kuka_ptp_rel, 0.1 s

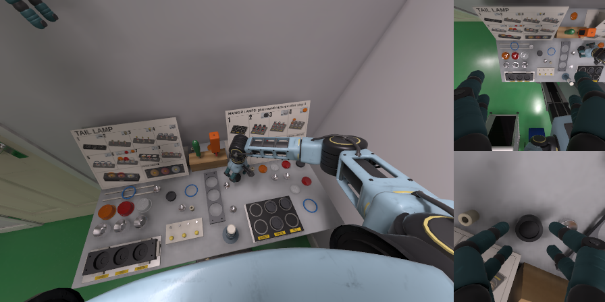R joints 61 30 -94 84 -115 70 119, 456 -123 48, 0 -1 -100, -50 86 0, 50, tips 19 -33 131, 19 33 131, -19 33 131, -19 -33 131. L joints 148 24 -135 49 -43 115 -76, 490 286 646, 0 0 -100, 0 -100 0, 112, tips 19 66 131, 19 -66 131, -19 -66 131, -19 66 131. Torso joints 873. Base. Head -10 54. Camera 126 -13 714, 58 -11 -81, -18 -98 0

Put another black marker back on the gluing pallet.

R: PTP_REL {A1 -0.64, A2 -0.35, A3 -0.16, A4 -1.08, A5 -0.20, A6 -1.00, A7 -0.72}
R: GRIP(41.3)
R: SET_thumb({thumb_x -0.5, thumb_y 2.6, thumb_z 0.0})
R: SET_index({index_x 0.0, index_y -2.6, index_z 0.0})
R: SET_middle({middle_x 0.0, middle_y -2.7, middle_z 0.0})
R: SET_ring({ring_x 0.0, ring_y 2.6, ring_z 0.0})
